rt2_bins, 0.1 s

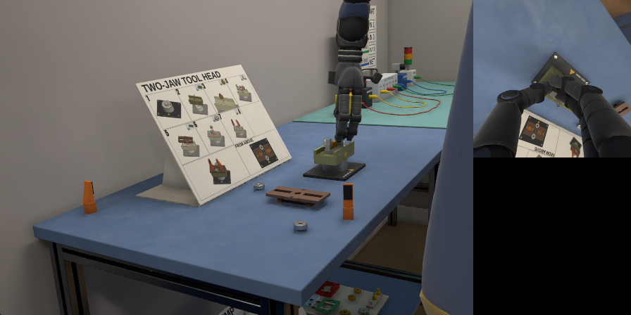R 792 -318 951, 1 13 -99, -87 49 5, 0, tips 0 -11 176, 15 3 175, -15 15 178. Camera -172 577 1233, 83 -50 -25, -53 -85 -7

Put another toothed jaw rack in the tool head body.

0 128 128 128 128 128 128 252 128 127 128 128 129 128 128 129 128
